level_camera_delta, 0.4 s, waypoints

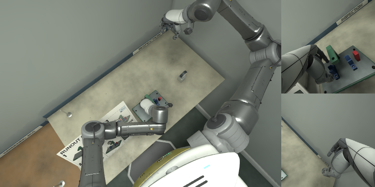R 118 646 521, 0 100 0, -80 0 60, 29, tips 13 19 133, 16 82 135, 7 47 80, -11 43 71. L 23 1037 265, 0 100 0, 67 0 -74, 28, tips 14 -20 134, 16 -81 135, 7 -47 80, -11 -44 71. Base. Camera 1118, -2 94 33, 100 2 0

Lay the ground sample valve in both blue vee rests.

R500500500500500500499t501500500i500500500m500500500r500500500 L497385514500507499501t500500500i500500500m500500500r500500500 B500500500
